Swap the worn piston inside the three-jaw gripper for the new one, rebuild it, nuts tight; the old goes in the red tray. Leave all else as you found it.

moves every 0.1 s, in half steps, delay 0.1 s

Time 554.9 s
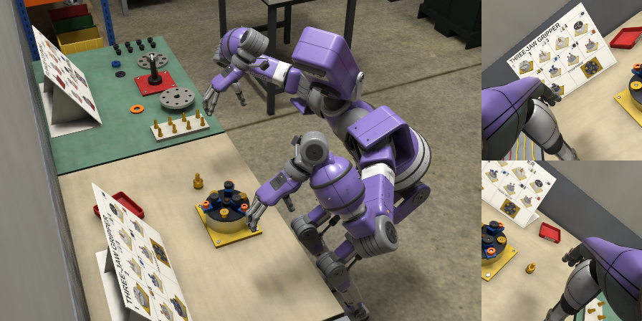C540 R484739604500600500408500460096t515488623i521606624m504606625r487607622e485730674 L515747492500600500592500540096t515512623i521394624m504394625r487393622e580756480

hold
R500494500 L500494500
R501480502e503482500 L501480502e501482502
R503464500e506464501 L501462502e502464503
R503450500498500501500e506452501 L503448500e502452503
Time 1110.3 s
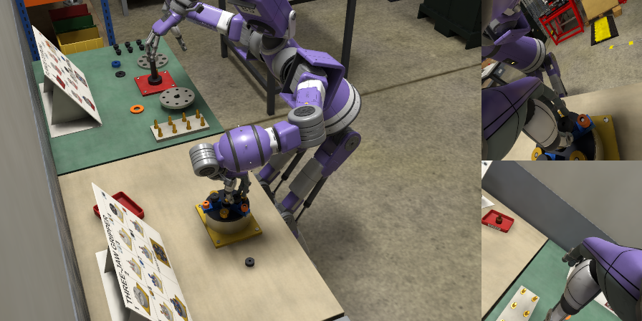C540 R434719659500600500410500457096t515488623i521606624m504606625r487607622e435709731 L492771535500600499445500417030t515476624i525431625m506431625r490458557e540713541

L502500499501378502500r500501506
L502502499501378502500t500499500r500501505
L500500500500378500500r500501504
L500498500498378501500
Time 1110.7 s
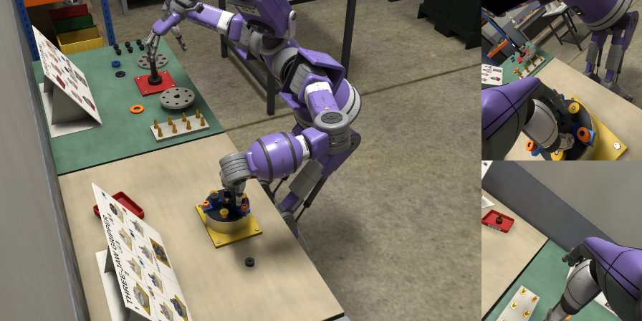C540 R434719659500600500410500457096t515488623i521606624m504606625r487607622e435709731 L492771535501600500528499404032t515477624i524430625m506430625r490459564e557717540

L500498500500378503500
L500500500500380503500r500500501
L500500503500384503500
L498498501500392503500
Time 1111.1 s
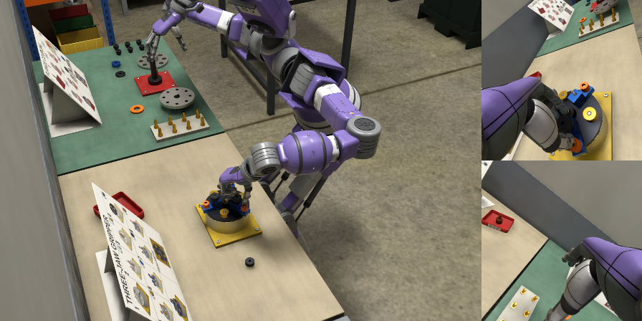C540 R434719659500600500410500457096t515488623i521606624m504606625r487607622e435709731 L492771535502600500591498458032t515477624i524430625m506430625r490460566e579726545

L498498501500394503500
L498498501498396501500
L498500501498398501500
L500500500498396501500
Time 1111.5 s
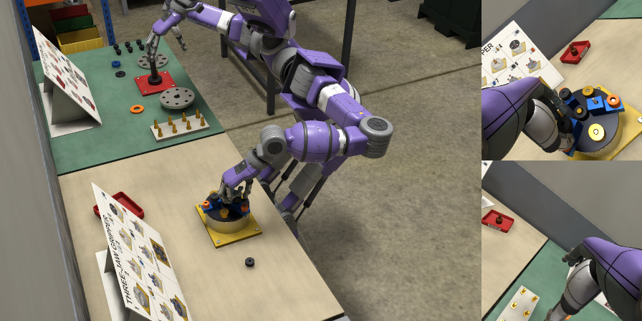C540 R434719659500600500410500457096t515488623i521606624m504606625r487607622e435709731 L492771535501600500595499531032t515477624i524430625m506430625r490460566e588730550

L500500500498390501500
L500498500500384500500
L498498501500378500500
Re502500499 L498500501499378498500e381456461
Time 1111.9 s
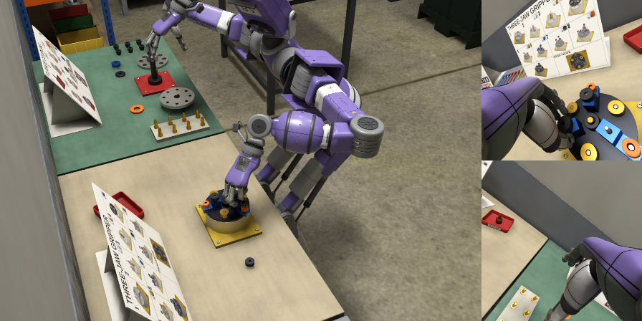C540 R434719659500600500410500457096t515488623i521606624m504606625r487607622e435709731 L492770535500600501544499590032t515477624i524430625m506430625r490460566e581726546

L498502501499380498500
L499502498498378497500
L500506500499406496500e407474492
L500502500500452497500
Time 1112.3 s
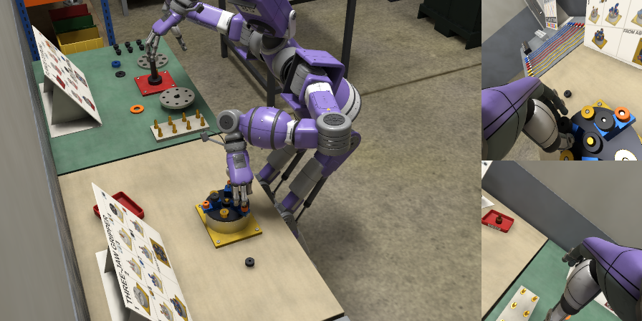C540 R434719659500600500410500457096t515488623i521606624m504606625r487607622e435709731 L492771535499600500463500593032t515477624i524430625m506430625r490460566e558719540

hold
hold
Li500499500
L498500501500502497500t500496500i500504500m500505500
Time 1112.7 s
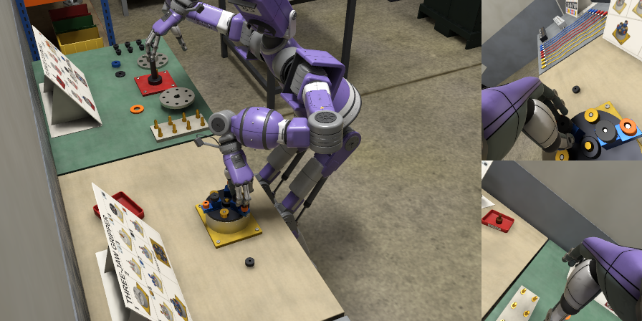C540 R434719659500600500410500457096t515488623i521606624m504606625r487607622e435709731 L492771535499600500453500588032t515477624i524430625m506430625r490460566e552717540

L500500500499504498500
L500500500500508500500t500496500m500505500
L500500500500510500500t500496500i500504500m500505500
L500500500500512500500t499501500m500505500
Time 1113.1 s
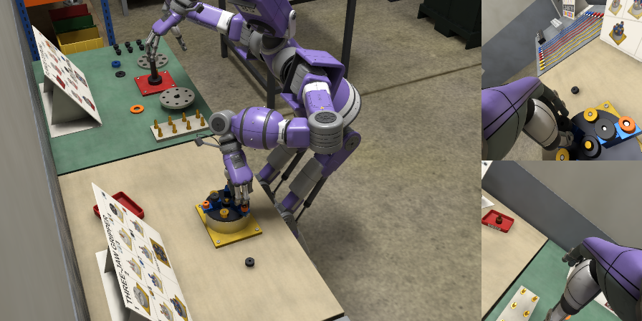C540 R434719659500600500410500457096t515488623i521606624m504606625r487607622e435709731 L492771535500600500456500590024t516473624i524434625m506435625r490460566e553717540

L500500500500524500500i500504500m500499500
L500502500501560502500i500504500
L500502500503596500500t500499500i500499500m500501499
L501500502500616500500t501485496i499505498m500509497r500500498
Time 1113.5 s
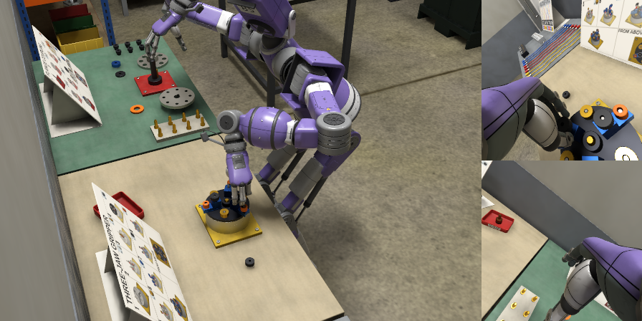C540 R434719659500600500410500457096t515488623i521606624m504606625r487607622e435709731 L492771535500600501485499599024t515475624i524437625m506435625r490460566e558719540

L501500502500622500500t503472491i498512496m500515495r500500497
L500500500498622501500t504465485i497518493m499518492
L500500500500620503500r500500497e589540542
L500500500501612502500t502466486m499518492r500500497
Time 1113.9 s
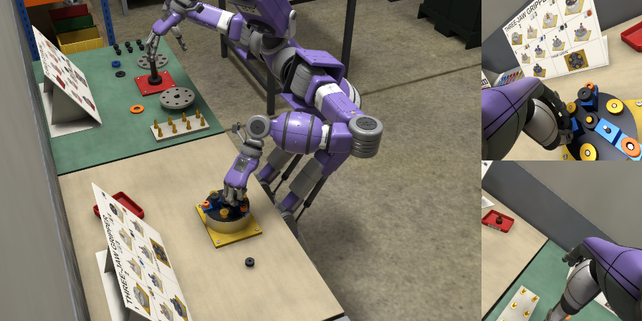C540 R434719659500600500410500457096t515488623i521606624m504606625r487607622e435709731 L492772535501600500564499577018t517471624i524437625m506438625r490460563e580726546

L500500500501608502500t502467486
L500500500501604502500r500500497e512510509
L502500499501600502500
L502500499501602502500
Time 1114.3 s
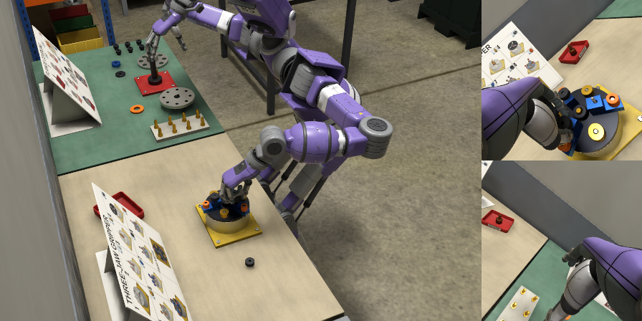C540 R434719659500600500410500457096t515488623i521606624m504606625r487607622e435709731 L492771535501600499599499512018t517471624i524437625m506438625r490460560e588730550

L500502500503608500500t501467485r500499498
L500502500502614499500
L500500500500618500500
L500500500500624500500t501467486m499518491r500499498
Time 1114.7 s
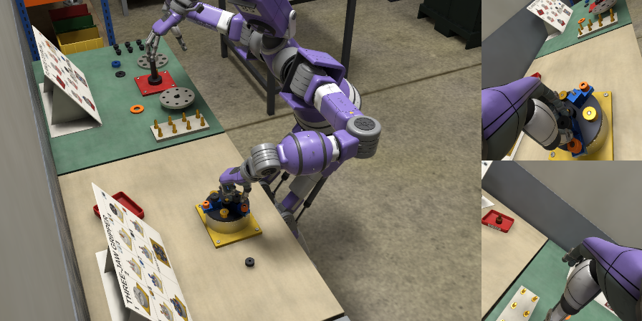C540 R434719659500600500410500457096t515488623i521606624m504606625r487607622e435709731 L492771535500600499579499439018t516470624i524437625m506438625r490459558e579726545

L500500500500624500500e387462476
L500500500500624500500
L500500500500624500500e390470492
L498500501499624498500
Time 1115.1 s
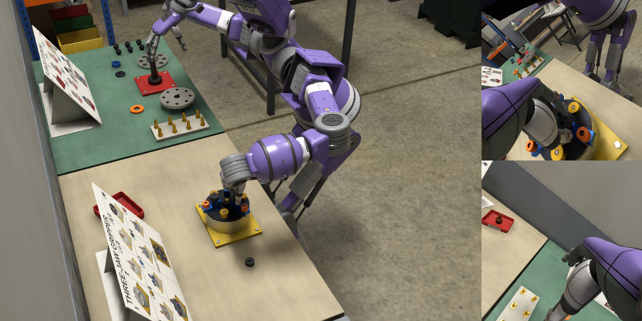C540 R434719659500600500410500457096t515488623i521606624m504606625r487607622e435709731 L492771535499600500505500400018t516470624i524437625m505438625r490458556e558719540

L500500500499624498500
L500500500499622498500e438484508
L500500500497624500500e451476508
L500500500497618500500e472468509
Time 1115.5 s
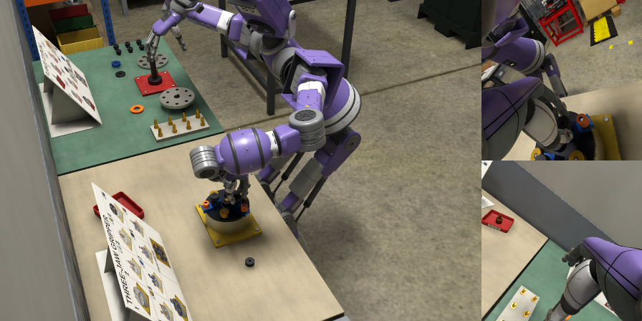C540 R434719659500600500410500457096t515488623i521606624m504606625r487607622e435709731 L492771535499600501427500432018t516471624i524437625m505438625r490458556e540716540

L500500500497576500500
hold
L502500499500506500500
hold
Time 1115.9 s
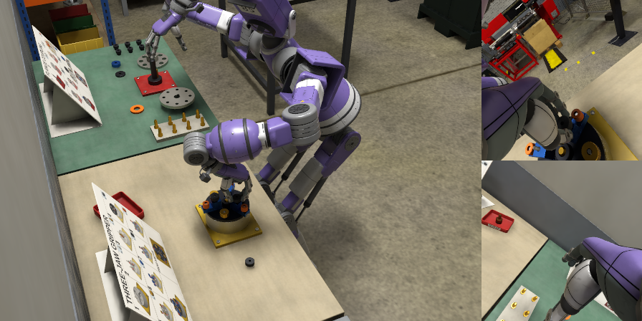C540 R434719659500600500410500457096t515488623i521606624m504606625r487607622e435709731 L492771535500600500405500470018t516471624i524437625m505438625r490458556e536712541

hold
L500500500498496501500t500475491i498513496m500514494r500499500
L500498500498490501500t500491498i499504499m500505498
L500498500500482500500t500501500i500499500m500499500r500501500
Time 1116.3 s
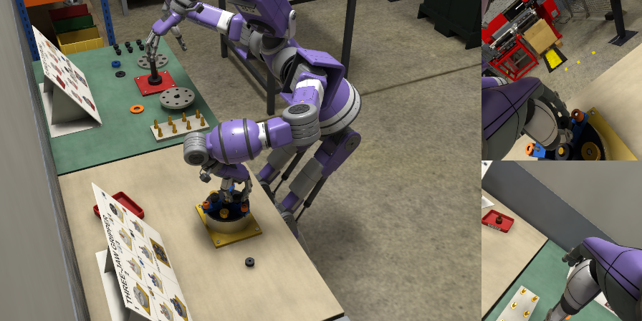C540 R434719659500600500410500457096t515488623i521606624m504606625r487607622e435709731 L492771535499600500405500469018t515471624i525437625m505438625r490457556e537712541

L500496500500468500500i500498500m500499500r500501500
L500496500500432500500t501501500i500498500m500498500e512500499
L502498499500400500500t501501500i500498500m500498500
L502500499500382500500t500504500i500495500m500494500r500500502
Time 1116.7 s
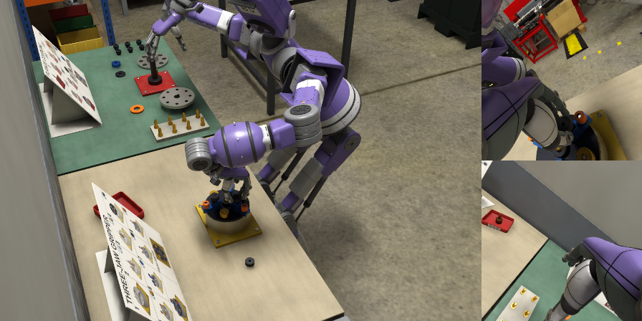C540 R434719659500600500410500457096t515488623i521606624m504606625r487607622e435709731 L492771535499600500422499438023t515474624i524435625m505436626r490458556e538712541

L502500499500380500500m501495500r500501505e562518492
L500500500500378500500i499497500r500501506
L500500500501376502500t499500500r500501506
L501500502501376502500m501499500r500501505
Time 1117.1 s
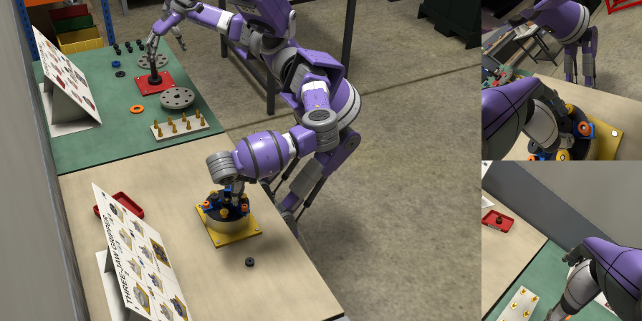C540 R434719659500600500410500457096t515488623i521606624m504606625r487607622e435709731 L492771535501600499496499400032t515477624i524430625m506431626r490459561e549715540

L500498500501380502500t500499500
L500500500501378502500r500500502
L500500500500378503500
L500498500500384503500r500500501
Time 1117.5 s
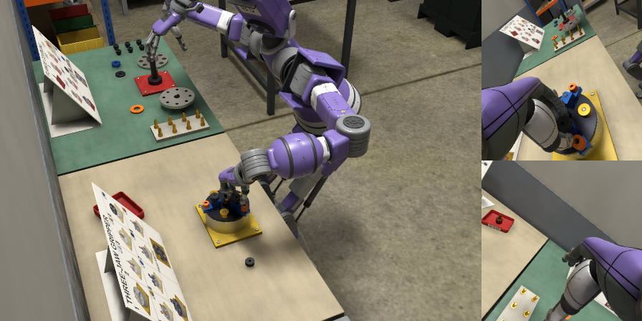C540 R434719659500600500410500457096t515488623i521606624m504606625r487607622e435709731 L492771535501600500573499432031t515476624i524430625m506430626r490460565e572723543

L500498500500386503500
L500498500498392501500
L500498500498394501500
L500498503498396501500e516508510
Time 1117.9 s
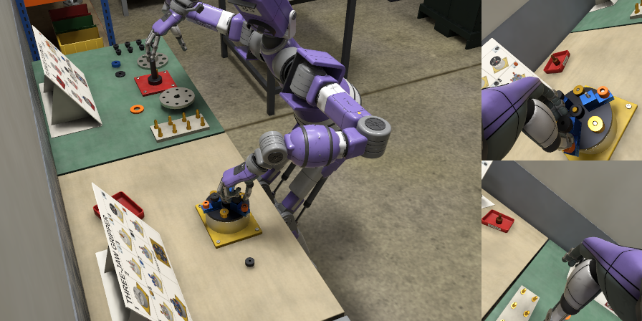C540 R434719659500600500410500457096t515488623i521606624m504606625r487607622e435709731 L492771535501600500600499505031t515476624i524430625m507430626r490460566e587729549

L500500503500398503500
L498500501498392501500
L498500501500388500500
L497498500500382500500
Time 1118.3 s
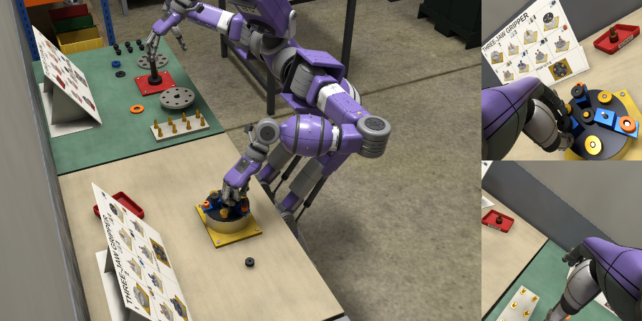C540 R434719659500600500410500457096t515488623i521606624m504606625r487607622e435709731 L492771535500600500570499571031t515476624i524430625m507430626r490460566e586729549

L499500498500378500500
Re502500499 L500502500499380498500e379456465
L498504501499378496500
L499500498499390496500
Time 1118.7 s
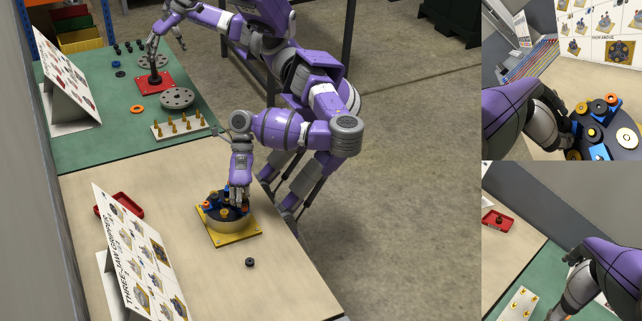C540 R434719659500600500410500457096t515488623i521606624m504606625r487607622e435709731 L492771535499600501494499600031t515476624i524430625m507430626r490460566e567722541

L500504500499428496500
L501502502
hold
hold
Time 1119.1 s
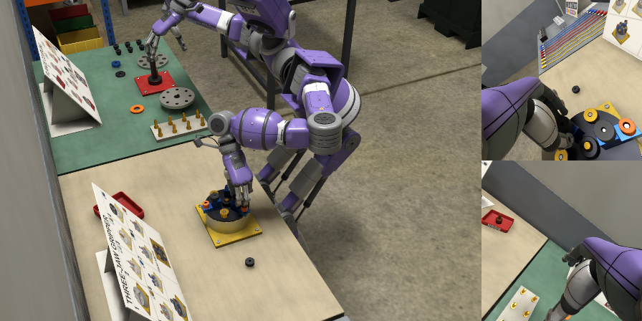C540 R434719659500600500410500457096t515488623i521606624m504606625r487607622e435709731 L492771535500600500453500588031t515476624i524430625m507430626r490460566e552718540

L500500500500502500500t500497500i500502500m500504499
L500500500500504500500t500495500i500504500m500506499
L500500500500508500500m500505500
L500500500500510500500t500496500i500504500m500504500
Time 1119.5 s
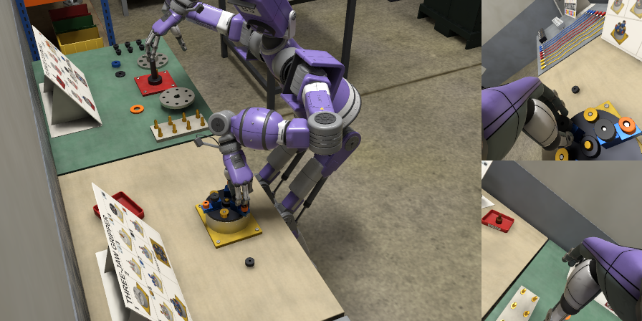C540 R434719659500600500410500457096t515488623i521606624m504606625r487607622e435709731 L492771535500600500454500589025t515473624i524433625m507434625r490460566e552718540

L500500500500512500500t500501500i500504500m500504500
L500500500500522500500i500504500m500499500
L500502500500560500500t500493498i500502499m500503499
L500502500502598499500t501477493i499507497m499508496r500500498
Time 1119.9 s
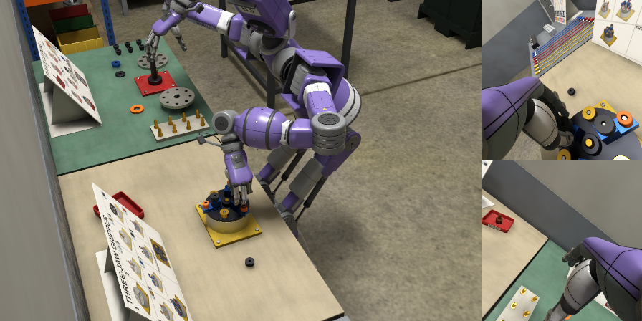C540 R434719659500600500410500457096t515488623i521606624m504606625r487607622e435709731 L492771535500600500467500594023t515474625i524436625m507436625r490460566e555718540

L503500500500620500500t503467488i498512496m499515494r500500497
L503500500501620502500t503465485i498516495m499517492
L502500499501620502500r500500497
L502500499501614502500i497517494m499518492r500500497e586536542
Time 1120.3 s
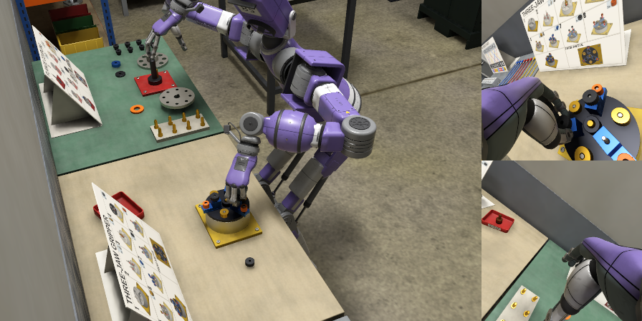C540 R434719659500600500410500457096t515488623i521606624m504606625r487607622e435709731 L492772535501600501546499589018t517469624i524436625m506437625r490460563e575725544

L502500499500612503500
L500500497500606503500t502467485r500500497
L500500497501604502500
L499500498501604502500t501467485i498518493m501516492r500499497e489502496
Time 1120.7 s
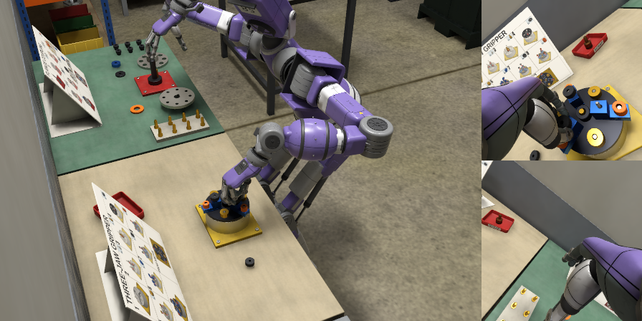C540 R434719659500600500410500457096t515488623i521606624m504606625r487607622e435709731 L492772535501600500595499531018t517469624i523436625m504438625r490460560e588730550

L500500500501602502500
L500502500501608502500
L500502500500616500500t500467485r500499499
L500500500500620500500
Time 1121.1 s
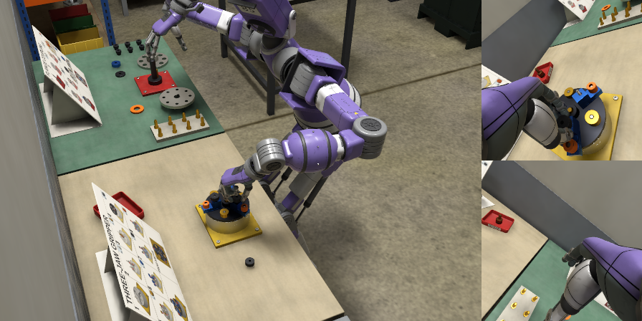C540 R434719659500600500410500457096t515488623i521606624m504606625r487607622e435709731 L492772535500600500591500458017t517469624i524436625m504438625r490459557e583728547

L500500500502620499500
L498500501500620500500r499499499e387462476
L498500501500624500500
L498500501499622498500
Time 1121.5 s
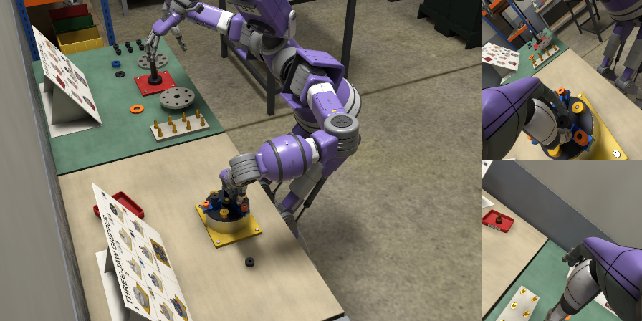C540 R434719659500600500410500457096t515488623i521606624m504606625r487607622e435709731 L492772535499600500528500404017t515469624i524437625m504437625r490458556e564721541

L498500501499624498500e400478499
L501500502497624500500
L501500502497620500500
L500500500499622498500e451482508
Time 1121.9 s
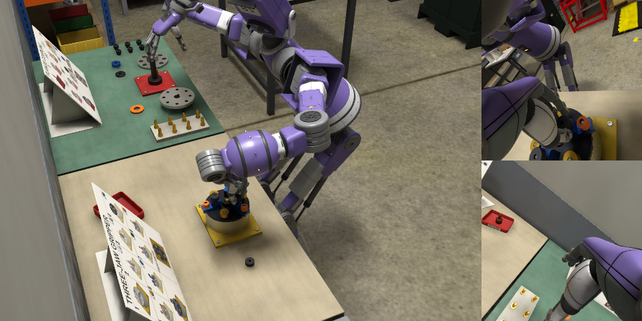C540 R434719659500600500410500457096t515488623i521606624m504606625r487607622e435709731 L492772535499600500444499417017t515470624i524437625m504438625r489457556e544716540

L500500500499616498500e465466510
L502500499499580498500
hold
L502500499
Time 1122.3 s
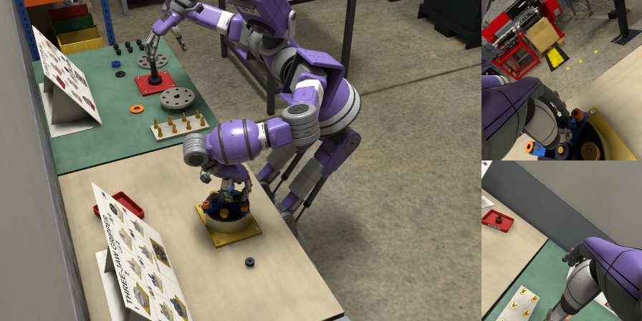C540 R434719659500600500410500457096t515488623i521606624m504606625r487607622e435709731 L491772535500600501405500469017t515469624i524437625m504438625r489457556e536712541

hold
Lt501473489i497514495m501513494
L502500499498498501500t500489497i499505498m501505498
L502500499498494501500t500501500i500499500m499500500
L502498499498484501500t500501500m499499500
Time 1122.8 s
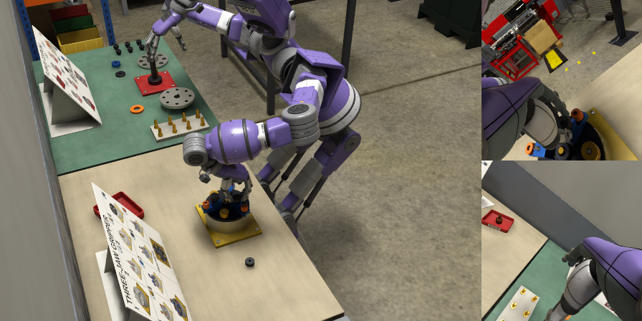C540 R434719659500600500410500457096t515488623i521606624m504606625r487607622e435709731 L492772535500600501405500469018t515470624i524437625m505437625r489457556e536712541

L500496500500468500500t500501500i500498500m499498500
L500496500500436500500t500501500i500498500m500498500e509500498
L500498500500402500500t500505500i500495500m500495500r500500501
L500500500500384500500i500495500m501496500r500501505
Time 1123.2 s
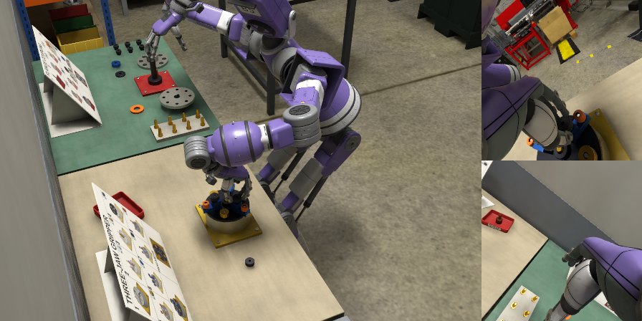C540 R434719659500600500410500457096t515488623i521606624m504606625r487607622e435709731 L492771535500600500415500447024t515473624i524434625m504435625r489457556e537712541

L502502499500378500500i499497500m502497500r501503506e562518492
L502500499500380500500t501500500r501502507
L501498502500380500500m501499500r500501505
L501500502501380502500t500499500r500500504
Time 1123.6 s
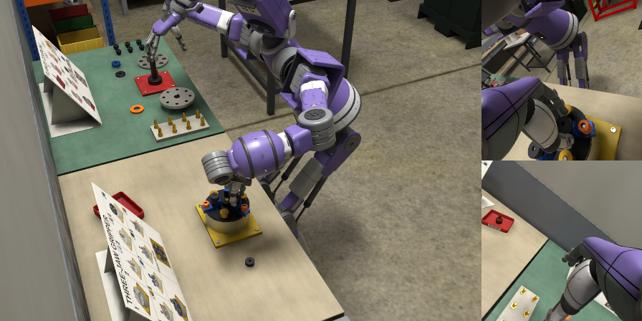C540 R434719659500600500410500457096t515488623i521606624m504606625r487607622e435709731 L492771535500600499484499401032t515477624i524430625m506431625r490460562e549715540

L500500500500378503500
L500500500500380503500
L500498500498376501500
L500498500500382503500
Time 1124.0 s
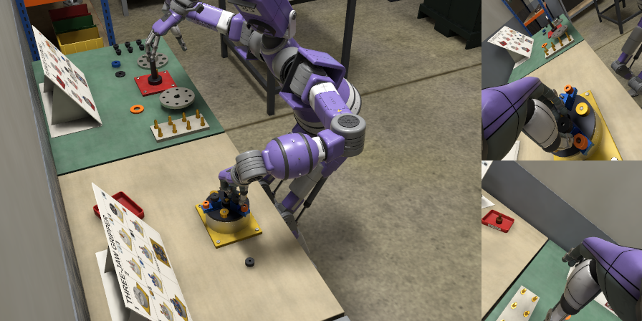C540 R434719659500600500410500457096t515488623i521606624m504606625r487607622e435709731 L492771535501600499564499423032t515476624i523430625m506430625r490460566e571722542

L500498500500388503500
L501500502500392503500
L500500503498396501500
L498498501498400501500e516508510
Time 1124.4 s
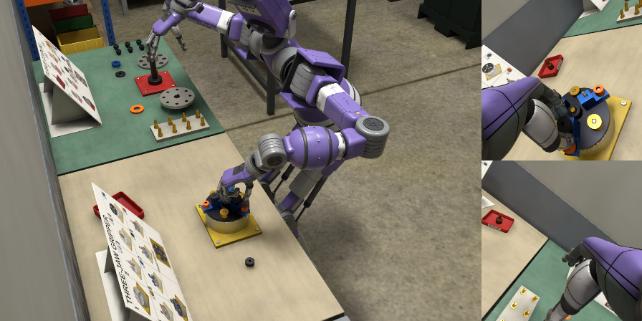C540 R434719659500600500410500457096t515488623i521606624m504606625r487607622e435709731 L492771535501600500600499494032t515476624i523430625m506430625r490460566e587729549

L499498498498398501500
L499498498498392501500
L498500501500388500500
L498500501500382500500
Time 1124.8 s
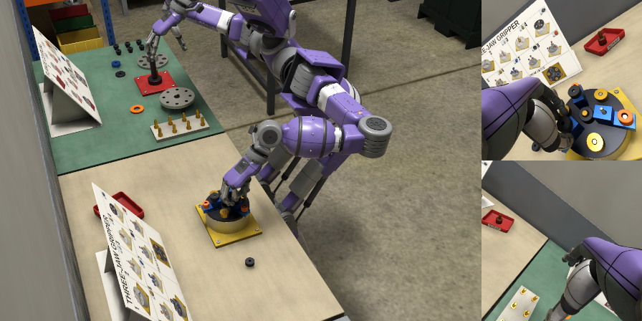C540 R434719659500600500410500457096t515488623i521606624m504606625r487607622e435709731 L492771535501600501579499562032t515476624i523430625m506430625r490460566e586729549

L497500500500378500500
Re500502500 L497500500499378498500e379458465
L500502500498376497500
L502502499498386497500
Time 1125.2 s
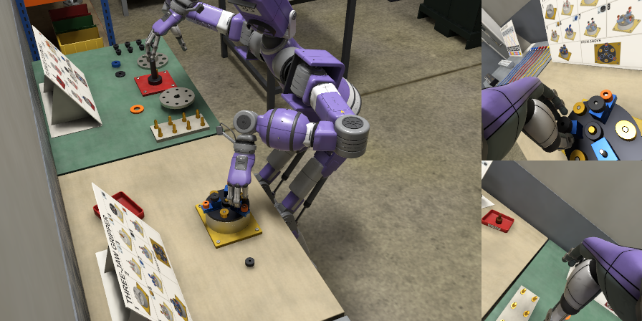C540 R434719659500600500410500457096t515488623i521606624m504606625r487607622e435709731 L492771535499600502506498600032t515476624i523430625m506430625r490460566e567722541

L501506502499426496500e425482495
L500502500500468497500
L500500500
L501500502
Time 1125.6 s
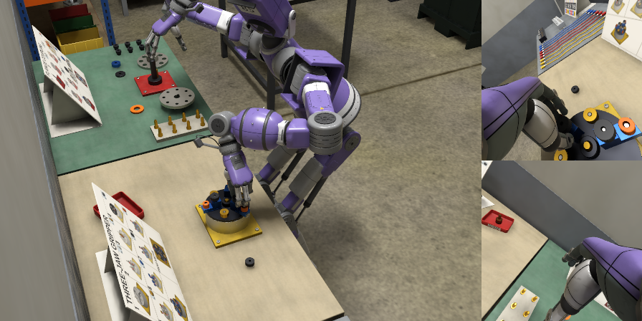C540 R434719659500600500410500457096t515488623i521606624m504606625r487607622e435709731 L492772535499600500453500588032t515476624i523430625m506430625r490460566e552717540

Lt500497500i500501500m500502500
L500500500500504500500t500495500i500503500m500504500
L500500500500506500500m500504500
L500500500500506500500t500496500i500503500m500504500
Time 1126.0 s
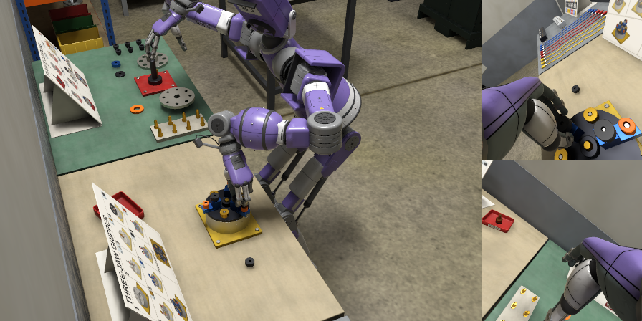C540 R434719659500600500410500457096t515488623i521606624m504606625r487607622e435709731 L492772535500600500453500588028t515474624i523431625m506432625r490460566e552718540

L500500500500508500500t500501500i500503500m500504500
L500500500500512500500i500503501m500504500
L501500502500524500500i500503501m500499500
L501500502500560500500i500504500
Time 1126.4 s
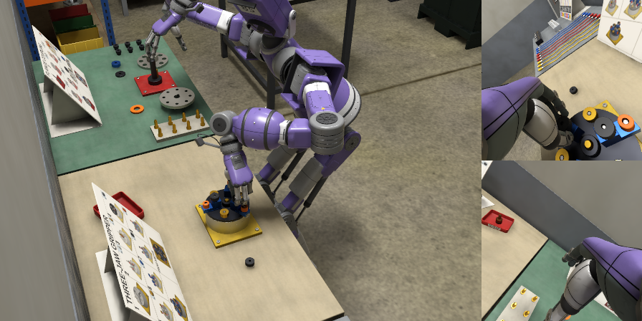C540 R434719659500600500410500457096t515488623i521606624m504606625r487607622e435709731 L492772535500600500459500591024t515474625i524435625m506436625r490460566e554718540

L500500500500596500500t500498500i500502500m500501500
L500500500500616500500t501485496i499507497m500508497r500500499
L503500500500620500500t503472490i498514495m500514494r500500497
L501500502500624500500t504465485i497519493m499517492e613542544
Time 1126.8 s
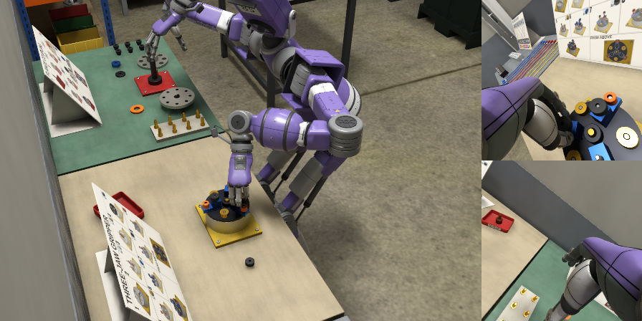C540 R434719659500600500410500457096t515488623i521606624m504606625r487607622e435709731 L492772535500600501515499599021t515472624i524436626m506437625r490460566e569722542

L501500502501620502500r500500497
L501500502501612502500t502467486i497519493r500500497
L502500499500606503500e532520521
L500500500501604502500r500500497
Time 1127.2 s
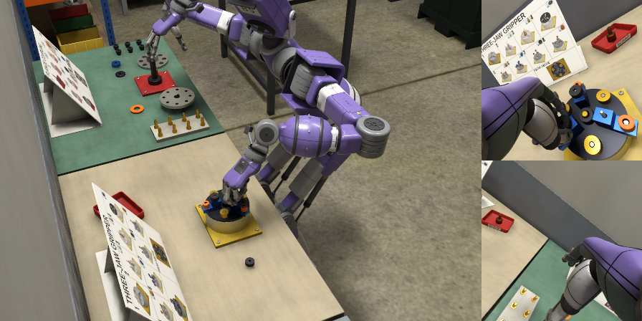C540 R434719659500600500410500457096t515488623i521606624m504606625r487607622e435709731 L492772535502600500584499555018t516470624i523436625m504439624r490460562e587729549

L500500500501602502500
L500500500503604500500r500499497
L500500500501610502500
L500500500500614500500
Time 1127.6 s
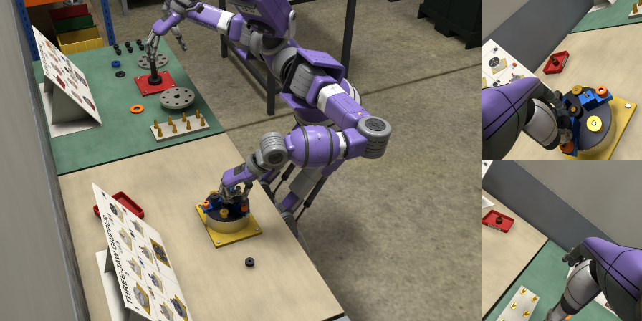C540 R434719659500600500410500457096t515488623i521606624m504606625r487607622e435709731 L492772535501600500599499485017t516470624i524436625m504439624r490459559e586729549

L500500500500618500500r500499498
L500500500500622500500e397462469
L500500500500622500500
Re501500502 L500500500500624500500e388466484
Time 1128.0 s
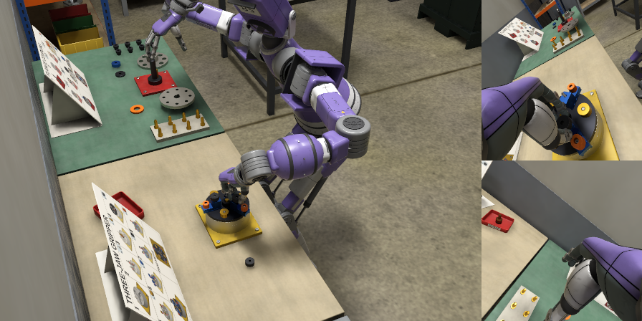C540 R434719659500600500410500457096t515488623i521606624m504606625r487607622e435709731 L492772535500600500556500417017t515470624i524436625m504439624r490458556e569723542

L501500502500620500500
L502500499497622500500
L500500500499620498500e417482504
L501500502499624498500
